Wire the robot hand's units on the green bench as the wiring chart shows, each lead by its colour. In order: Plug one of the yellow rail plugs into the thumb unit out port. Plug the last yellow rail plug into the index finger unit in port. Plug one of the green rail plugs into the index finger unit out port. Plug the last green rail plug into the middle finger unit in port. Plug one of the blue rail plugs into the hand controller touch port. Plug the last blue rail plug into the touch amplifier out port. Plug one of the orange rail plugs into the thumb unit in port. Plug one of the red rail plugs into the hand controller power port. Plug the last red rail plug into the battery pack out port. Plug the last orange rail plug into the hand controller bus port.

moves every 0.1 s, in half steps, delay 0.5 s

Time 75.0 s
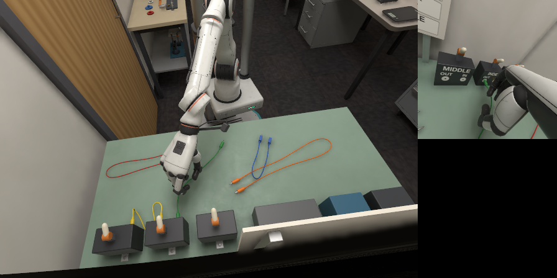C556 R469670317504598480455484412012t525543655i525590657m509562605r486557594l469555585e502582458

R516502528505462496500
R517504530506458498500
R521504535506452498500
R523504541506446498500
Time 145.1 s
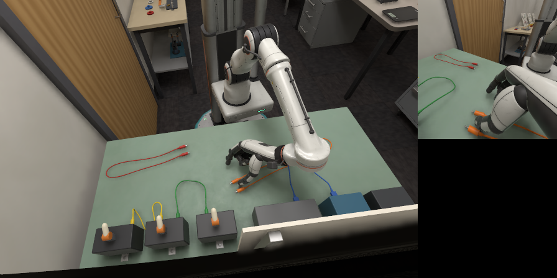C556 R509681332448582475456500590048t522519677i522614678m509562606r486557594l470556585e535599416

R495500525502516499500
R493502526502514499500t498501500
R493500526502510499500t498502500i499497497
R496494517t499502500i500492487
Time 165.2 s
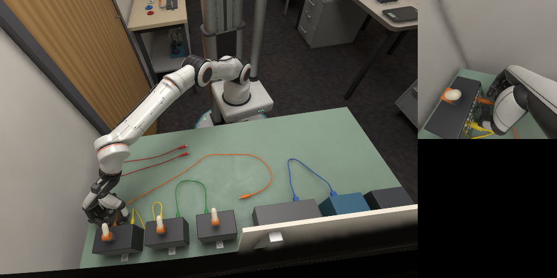C556 R402680284528581449404526489011t524544655i525589657m509562605r486558593l469556584e477619410

R518444550487474503500t495486515i497517518
R530456561483464501500t498488518i498514519
R537476563480460498500t502491514
R540492561480460498500t502495507
R540498558485458497500
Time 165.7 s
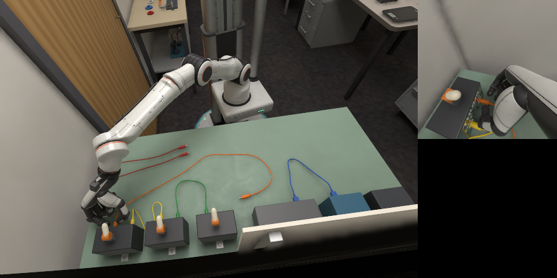C556 R402675286529581449404525485022t524536655i524597657m509562605r486557594l470555584e478615414

R541498557487452497500t500499500
R544500557490448500500
R547500557491444502500t500499500
R550502560493440501500
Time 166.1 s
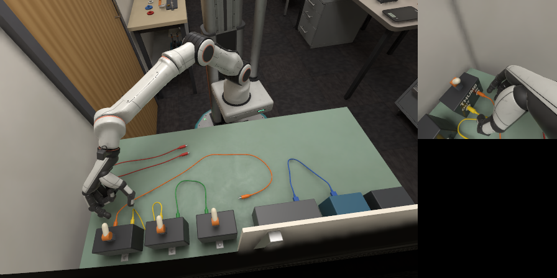C556 R410668298542575449412521458046t521520675i521614678m509562605r486557594l470555584e481601427

R547502560493438501500
R548502559492438499500
R550502560493438498500
R552502560494440502500
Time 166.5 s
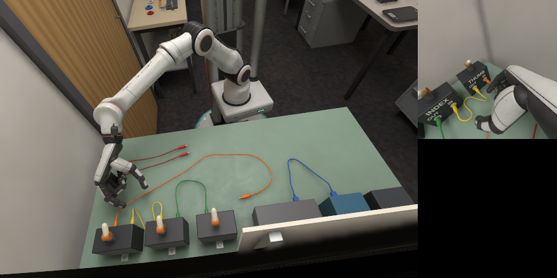C556 R420668311557571460431515429047t522519676i521614678m509562605r486557594l470555584e478600433

R552500560495442509500
R554500562496444514500
R556502565496446517500
R554510559494454515500
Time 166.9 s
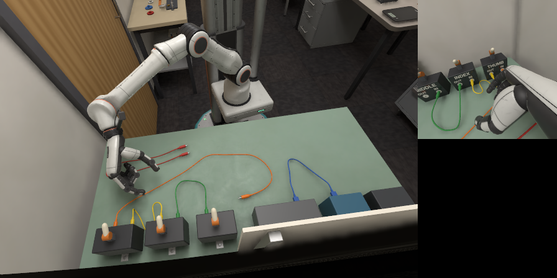C556 R431668325568571483468509406048t521519677i521614678m509562605r486557594l470555584e473604432

R550520552495462509500
R539528538498474504500
R524530519501486502500
R512522508
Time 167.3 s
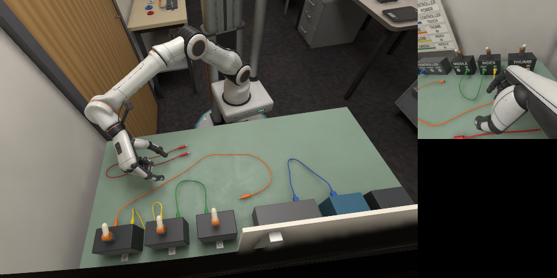C556 R441669339563577507508503400048t521519677i521614678m509562605r486557594l470555584e475602433

R505510503502496499500
hold
hold
hold
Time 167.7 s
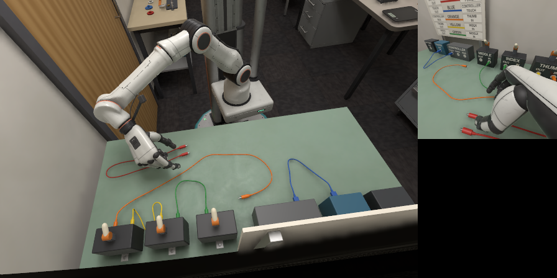C556 R450674349554582517530500405048t521519677i521614678m509562605r486557594l470555584e478599434

hold
hold
R503500500
hold
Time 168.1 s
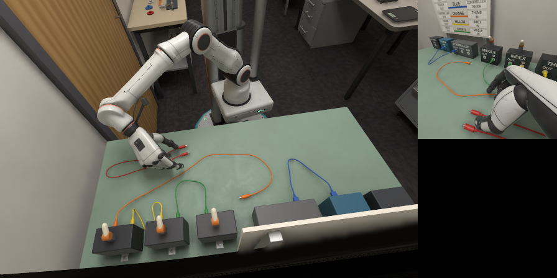C556 R451676350554582519532501405048t521519677i521614678m509562605r486557594l470555584e478600434

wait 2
R515506503
R528516506497502500500
R527526504
R517528504
R509520511500494500500
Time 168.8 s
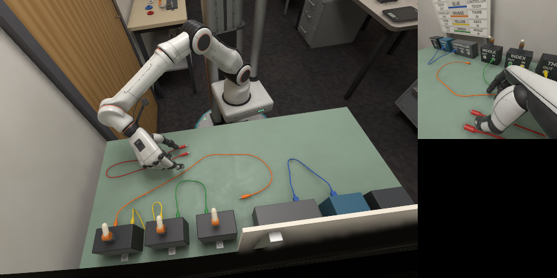C556 R451676349554582519532501405048t521519677i521614678m509562605r486557594l470555584e478600433

R504504520500488500500
R502498527500484500500
R502498527500482500500
R500500526500482500500
